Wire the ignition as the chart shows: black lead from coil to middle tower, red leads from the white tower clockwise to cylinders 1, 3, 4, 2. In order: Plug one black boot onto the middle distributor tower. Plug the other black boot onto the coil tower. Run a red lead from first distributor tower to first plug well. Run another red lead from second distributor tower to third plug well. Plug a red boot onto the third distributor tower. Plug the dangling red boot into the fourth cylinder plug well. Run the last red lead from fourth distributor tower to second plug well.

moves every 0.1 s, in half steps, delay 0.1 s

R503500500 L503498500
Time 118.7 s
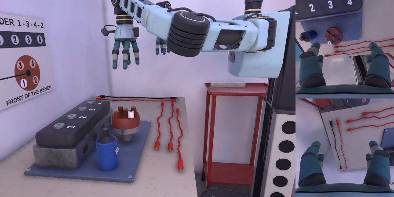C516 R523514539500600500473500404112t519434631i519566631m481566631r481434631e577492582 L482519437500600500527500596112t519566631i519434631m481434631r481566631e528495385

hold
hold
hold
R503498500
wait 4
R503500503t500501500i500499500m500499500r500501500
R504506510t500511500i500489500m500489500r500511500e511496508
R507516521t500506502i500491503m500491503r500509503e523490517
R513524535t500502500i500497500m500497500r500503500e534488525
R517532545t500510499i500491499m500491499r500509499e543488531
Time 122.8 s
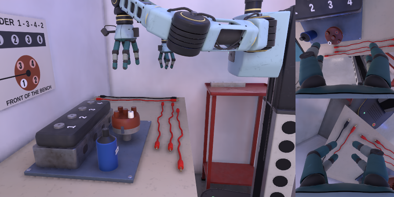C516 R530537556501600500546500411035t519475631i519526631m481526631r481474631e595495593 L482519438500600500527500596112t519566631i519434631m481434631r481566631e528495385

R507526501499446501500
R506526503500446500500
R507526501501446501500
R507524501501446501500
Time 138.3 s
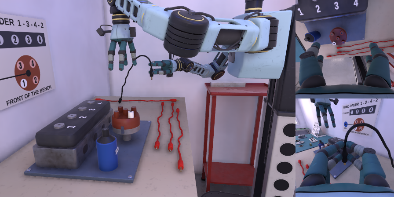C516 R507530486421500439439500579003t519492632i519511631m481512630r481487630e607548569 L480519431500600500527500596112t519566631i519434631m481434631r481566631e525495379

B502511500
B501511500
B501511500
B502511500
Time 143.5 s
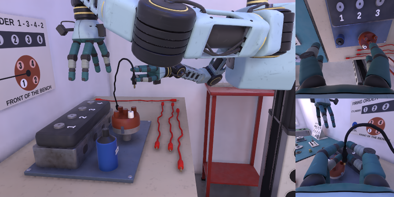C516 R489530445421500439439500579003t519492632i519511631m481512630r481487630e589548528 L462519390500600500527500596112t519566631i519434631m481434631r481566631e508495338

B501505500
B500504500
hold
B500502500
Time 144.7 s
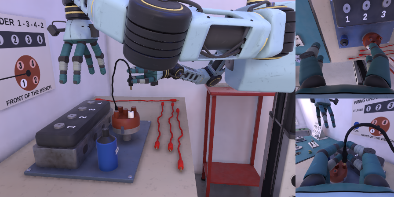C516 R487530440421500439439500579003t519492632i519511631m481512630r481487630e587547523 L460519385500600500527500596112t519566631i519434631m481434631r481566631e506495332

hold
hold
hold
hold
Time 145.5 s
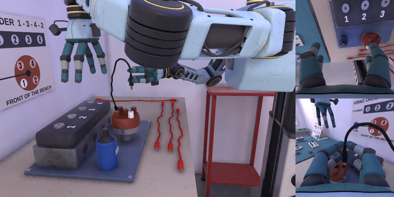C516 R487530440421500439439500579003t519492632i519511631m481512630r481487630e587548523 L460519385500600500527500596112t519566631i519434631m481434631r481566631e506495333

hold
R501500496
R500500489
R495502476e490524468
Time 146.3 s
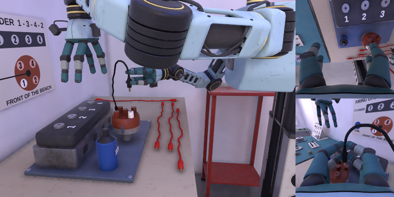C516 R485532434421500439439500579003t519492632i519511631m481512630r481487630e585552517 L460519385500600500527500596112t519566631i519434631m481434631r481566631e506495333

R489538445e501540422
R491544455
R493546468e512526445
R496538479
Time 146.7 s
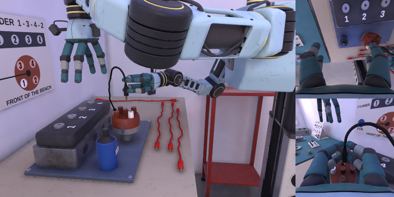C516 R483538426421500439439500579003t519492632i519511631m481512630r481487630e585558505 L460519385500600500527500596112t519566631i519434631m481434631r481566631e506495333

R498528487
hold
hold
hold
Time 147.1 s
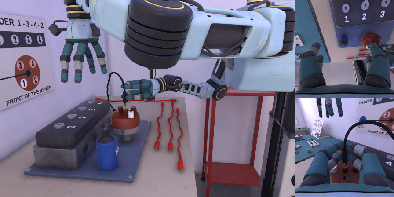C516 R482542424421500439439500579003t519492632i519511631m481512630r481487630e587560500 L460519385500600500527500596112t519566631i519434631m481434631r481566631e506495333

hold
hold
hold
R503498503
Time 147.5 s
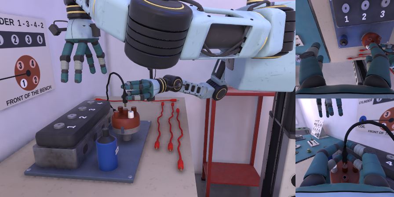C516 R482542424421500439439500579003t519492632i519511631m481512630r481487630e587561500 L460519385500600500527500596112t519566631i519434631m481434631r481566631e506495333

hold
hold
hold
hold
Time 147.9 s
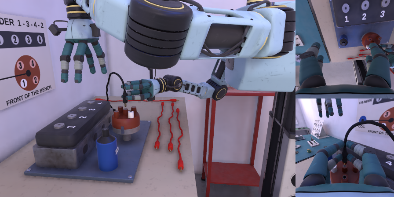C516 R482542424421500439439500579003t519492632i519511631m481512630r481487630e587560501 L460519385500600500527500596112t519566631i519434631m481434631r481566631e506495333

R501502501e503504491
R500504500
R501506499
R501508499e504506487
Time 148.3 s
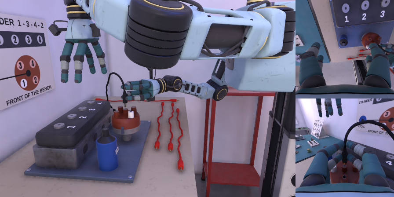C516 R482543424421500439439500579003t519492632i519511631m481512630r481487630e587561500 L460519385500600500527500596112t519566631i519434631m481434631r481566631e506495333

R501510499
R503512500
R503512500e506504489
R501510501
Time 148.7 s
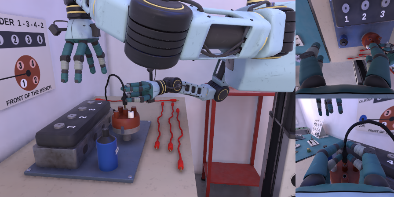C516 R482544424421500439439500579003t519492632i519511631m481512630r481487630e588562498 L460519385500600500527500596112t519566631i519434631m481434631r481566631e506495333

R501506501
hold
hold
hold
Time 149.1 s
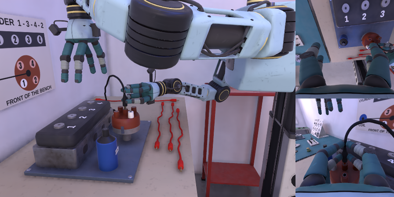C516 R482545424421500439439500579003t519492632i519511631m481512630r481487630e589562497 L460519385500600500527500596112t519566631i519434631m481434631r481566631e506495333

hold
hold
R501504501
R501506501e504502493
R501510501
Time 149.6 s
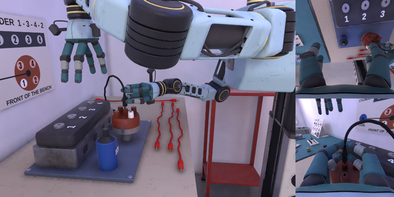C516 R482545424421500439439500579003t519492632i519511631m481512630r481487630e589562497 L460519385500600500527500596112t519566631i519434631m481434631r481566631e506495333

R501512501
R503514500
R503516500
R503514500e506502494
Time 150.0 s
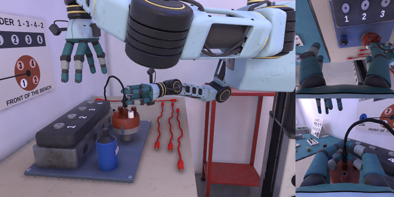C516 R482547424421499439439500579003t519492632i519511631m481512630r481487630e590562497 L460519385500600500527500596112t519566631i519434631m481434631r481566631e506495333

R501514501
R501512501501500499500
hold
hold
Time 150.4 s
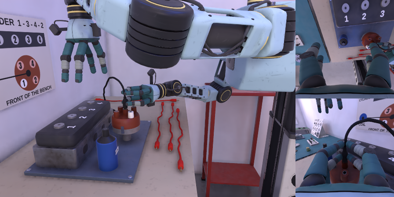C516 R482547424421499439439500579003t519492632i519511631m481512630r481487630e590562496 L460519385500600500527500596112t519566631i519434631m481434631r481566631e506495333

hold
hold
hold
hold
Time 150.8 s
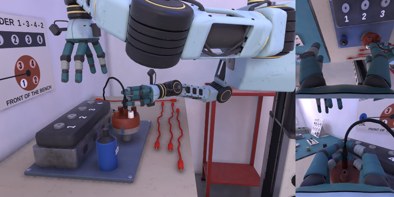C516 R482547424421499439439500579003t519492632i519511631m481512630r481487630e590562496 L460519385500600500527500596112t519566631i519434631m481434631r481566631e506495333

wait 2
R501512501
R501514501
R503516500
R503518500
hold
R501516501
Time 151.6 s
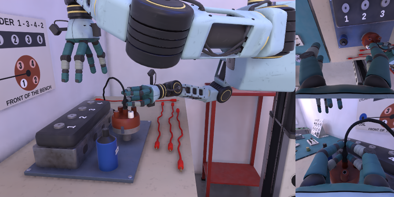C516 R482548424421499439439500579003t519492632i519511631m481512630r481488630e590562496 L460519385500600500527500596112t519566631i519434631m481434631r481566631e506495333

hold
hold
hold
hold
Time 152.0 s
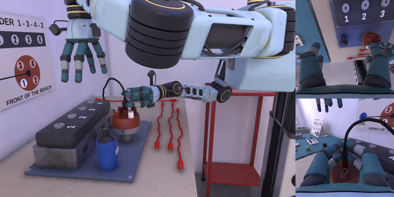C516 R482549424421499439439500579003t519492632i519511631m481512630r481488630e590562496 L460519385500600500527500596112t519566631i519434631m481434631r481566631e506495333

R501512501
R501514501
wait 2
R501510501
R501506501
R501502501
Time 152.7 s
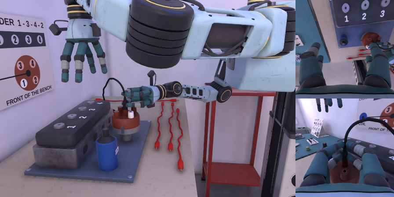C516 R482549424421499439439500579003t519492632i519511631m481512630r481488630e590562496 L460519385500600500527500596112t519566631i519434631m481434631r481566631e506495333

R501498501
hold
hold
hold
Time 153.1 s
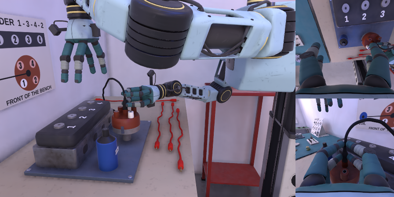C516 R482548424421500439439500579003t519492632i519511631m481512630r481488630e590563496 L460519385500600500527500596112t519566631i519434631m481434631r481566631e506495333

hold
R501498501
R501496501
R501494501
hold
R501494501
hold
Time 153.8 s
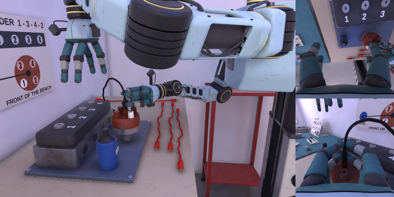C516 R482548424421501439439500579003t519492632i519511631m481512630r481487630e591563496 L460519385500600500527500596112t519566631i519434631m481434631r481566631e506495333

hold
R501498501t500525485i500465477m500468480r500532480
R501500501t500513492i500479488m500480490r500520490
Rt500491498i500505498m500504499r500496499
Rt500484500i500513500m500512501r500489501
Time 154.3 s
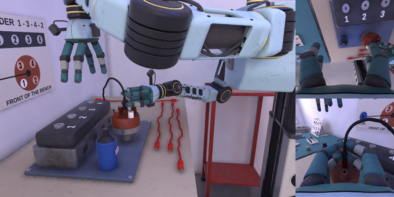C516 R482548424421500439439500579004t519491631i519511631m481513630r481487630e590563496 L460519385500600500527500596112t519566631i519434631m481434631r481566631e506495333

R503500500t500483501i500516501m500513501r500488501
Rt500490501i500512501r500490501
Rt500497500i500505500m500504500r500496500
R504500501i500501500
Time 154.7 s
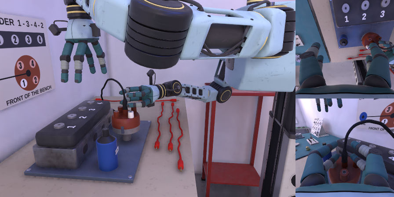C516 R482548424421500439439500579033t519475631i519524631m481524631r481476631e590563496 L460519385500600500527500596112t519566631i519434631m481434631r481566631e506495333

R511498506t500501500r500501500
R520494514
R534486528
R547476540
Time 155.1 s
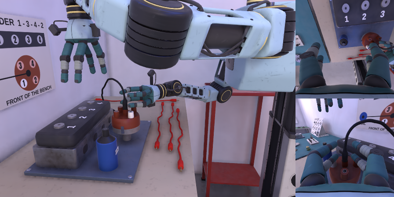C516 R483548424421500439439500579033t519476631i519525631m481525631r481475631e591563496 L460519385500600500527500596112t519566631i519434631m481434631r481566631e506495333

R556460555
R557448562
R546444562
R532448556
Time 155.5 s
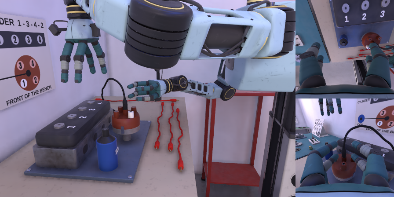C516 R490543431421500439439500579033t519476631i519525631m481525631r481476631e598561502 L460519385500600500527500596112t519566631i519434631m481434631r481566631e506495333

R519462538
R510478521
R506490508
hold
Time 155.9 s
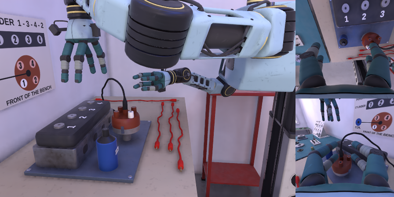C516 R494537438421500439439500579033t519476631i519525631m481525631r481476631e601558509 L460519385500600500527500596112t519566631i519434631m481434631r481566631e506495333

hold
hold
R501500507501500499500 L504498499500502500500t500499500i500501500m500501500r500499500
R502500516504500499500 L504498493500506500500t500498500i500502500m500502500r500498500e504494493
R505498530508498497500 L506498486500512500500t500494502i500509503m500509503r500490503
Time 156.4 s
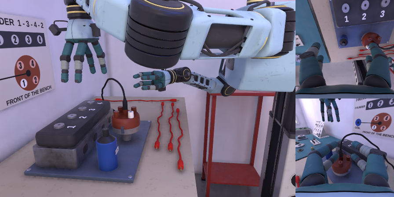C516 R494537439421501439439500579033t519476631i519525631m481525631r481476631e602558509 L460519385500600500527500596112t519565631i519434631m481435631r481566631e506495333

R505498544514496494500 L508500477500520500500t500496500i500504500m500504500r500495500e512486479
R506500562520494491500e492450579 L512500470500528500500t500495501i500508502m500508502r500492502
R507502579525492488500 L515500462500534500500t500487502i500520503m500520503r500480503e525482463
R504504590531492488500e491410606 L518500456500540500500t500497499i500502499m500502499r500499499e531480457
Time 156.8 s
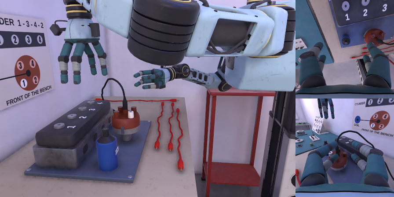C516 R495537446422508438437496578033t519476631i519525631m481525631r481476631e601553517 L461519381500600500537500593101t519559632i519442633m481442633r481557633e508494330

R501508596534492485500 L519500449500544500500t500500498r500503497
R497512598537492485500 L521500447500546500500t500501498i500494497m500494497r500506497
R493518599538492484500 L523502445500548500500t500497499i500505498m500505498r500500498
R487520599538490484500 L523502445500548500500t500495500i500502499m500502499r500497499e534498460
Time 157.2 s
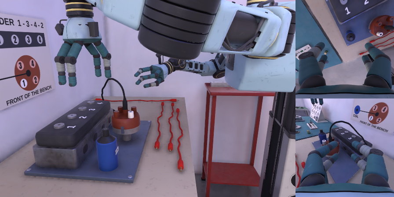C516 R495539460426525437433487573033t519476631i519525631m481525631r481476631e600539533 L464519374500600500558500582094t519555631i519445632m481445632r481555631e512492323

R483522598538490484500 L522502443500548500500t500495500i500508500m500508500r500491500
R477524592538490484500 L522500443500548500500t500495500i500504500m500504500r500495500
R473528585539490483500 L522500443499548499500t500495500i500510500m500510500r500495500
R466534578541490484500 L521500445499548499500t500495500i500504500m500504500r500495500
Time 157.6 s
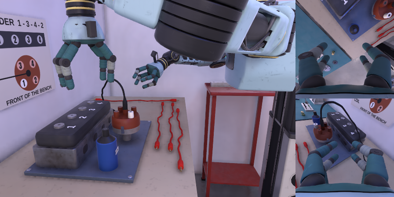C516 R491544477433546441427478565033t519476631i519525631m481525631r481476631e598525540 L467519364499600500579500561078t519548631i519453631m481453631r481548631e520492315

R458540574542490483500 L521500445499548499500t500495500i500504500m500504500r500489500
R453546568541490484500 L519500446500546500500t500495500i500504500m500504500r500495500
R448550564539490483500 L521500447500546500500t500490500i500510500m500510500r500491500
R447556557535492484500 L523500447500546500500t500495500i500505500m500505500r500495500
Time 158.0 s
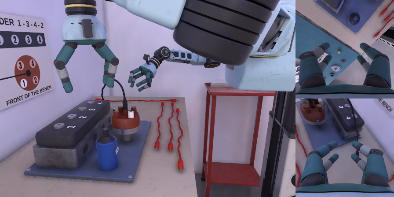C516 R485550487440561448422472556033t519476631i519525631m481525631r481476631e592526540 L470520357500600500591500542068t519542631i519458631m481458631r481541631e524492311

R445560553534492485500 L523502447499548499500t500491500i500509500m500509500r500490500
R441564546530494487500 L522502446499548499500t500495500i500505500m500505500r500495500
R435564540525496491500 L521502445499548499500t500495500i500510500m500510500r500495500
R432564529517498494500 L519502446500546500500t500495500i500505500m500505500r500495500
